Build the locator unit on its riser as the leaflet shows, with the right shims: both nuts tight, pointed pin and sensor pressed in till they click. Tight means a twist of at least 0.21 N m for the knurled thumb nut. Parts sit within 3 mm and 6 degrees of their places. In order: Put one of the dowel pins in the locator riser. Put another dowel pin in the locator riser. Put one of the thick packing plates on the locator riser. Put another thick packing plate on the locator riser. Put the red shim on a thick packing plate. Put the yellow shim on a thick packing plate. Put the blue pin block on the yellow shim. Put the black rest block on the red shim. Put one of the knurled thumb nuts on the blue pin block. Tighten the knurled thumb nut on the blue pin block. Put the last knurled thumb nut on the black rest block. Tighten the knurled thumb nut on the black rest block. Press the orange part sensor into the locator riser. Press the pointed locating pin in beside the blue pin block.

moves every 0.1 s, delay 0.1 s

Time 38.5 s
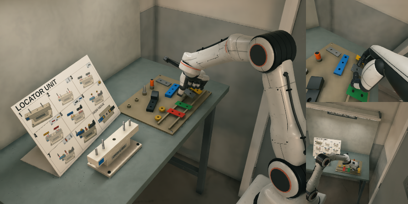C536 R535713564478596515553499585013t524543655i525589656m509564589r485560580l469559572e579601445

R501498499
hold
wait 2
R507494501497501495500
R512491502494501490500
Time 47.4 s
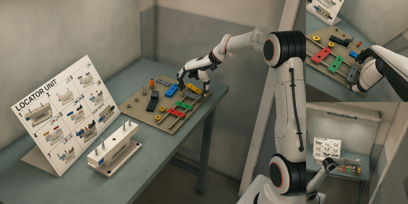C536 R545711564498600501416498554092t522510676i533623678m509623678r486557594l470555585e592605456

R502511498
R501511499
R500509499
R499505498
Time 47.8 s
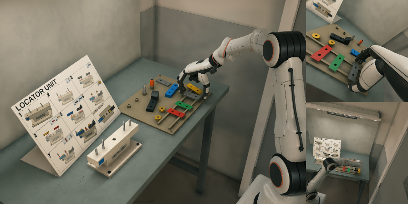C536 R546715564498600500416499555092t522510676i533623678m509623678r486557594l470555585e592606458

R500502498
R500500499
hold
hold
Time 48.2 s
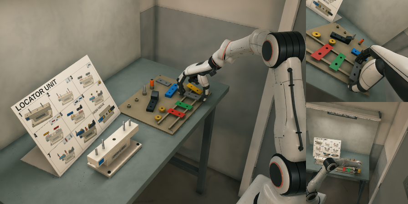C536 R545717564498600500416499555092t522510676i533623678m509623678r486557594l470555585e592606458

Rt500504500i500497500m499497500
Rt500506500i500495500m499495500
Rt500506500i500495500
Rt500505500i500495500m500495500
Rt500505500i500495500m500495500
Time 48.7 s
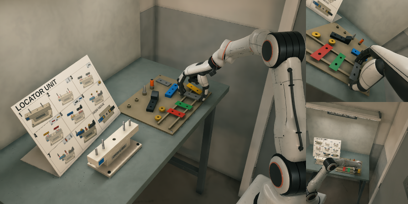C536 R545717564499600500416498555080t522516676i533618678m509617678r486557594l470555585e592606458

Rt500504500i500495500m500495500
Rt499500500i500499500m501500500
Rt500509500i500496500m500496499r500500498l501500498
Rt501520498i499492499m500492498r500500496l501500496
R501496499t502527497i499488499m499488498r500500496
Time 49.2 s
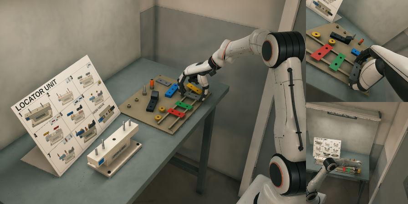C536 R545717564499600500416499555076t521518677i534615678m509615678r486557593l470555584e592606458

R501493499t502525497r500500496l501501496
R500490499t502526497i499486499m500486498r500500496l501501496
R500488499t501526496r500500496
R500484499r500501496l500501497
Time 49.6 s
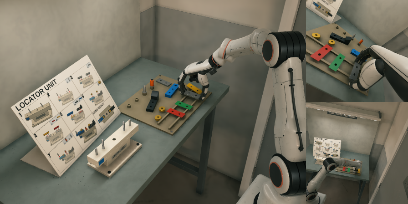C536 R545715564498600501416498555074t522519677i533615678m509615678r486557588l470556579e592606457

R500482499r500501496l500501497
R500487499
Rr499501496l500501497
hold
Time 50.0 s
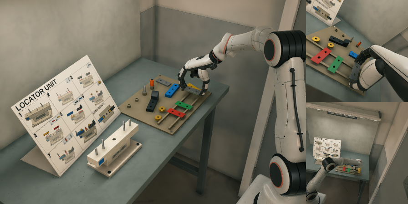C536 R545709564498600501416498555074t522519677i533614678m509614678r486558583l470557575e592604455

hold
R496483493500496500500t502526496r500502498l500501498
R491467487500491500500
R484463481501487500500
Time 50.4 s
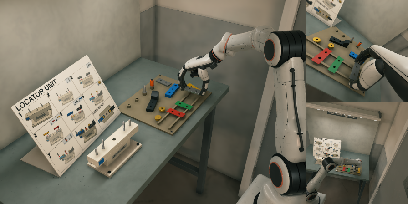C536 R544705562498600500414498551074t522519677i533614678m509614678r486559580l469559572e592603453

R478469475500483500500r499502499
R474475471499482500500
R473478469499482500500
R472483468499482500500
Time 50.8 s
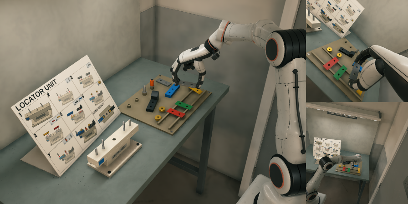C536 R536694553498600501405498532074t522519677i533614678m509614678r485561579l469559572e591601449

R471485468499482501500
R470488467498482501500
R469490467498482500500
R468491468499481500500
